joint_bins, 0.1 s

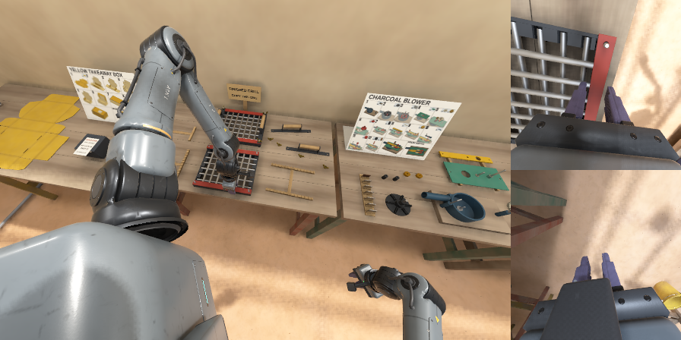R joints 58 10 -79 42 -68 -24 114, 554 -130 780, 0 -1 -100, 0 -100 1, 24. L joints -53 112 -8 129 -28 -22 -86, 212 407 867, 0 0 -100, -53 -85 0, 34. Torso joints 499. Base. Head 68 60. Camera 185 62 1615, 19 46 -87, 93 -37 0

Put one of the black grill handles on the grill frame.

128 128 128 128 128 128 128 65 135 130 122 131 128 129 129 94 128 128 128 128 128 128
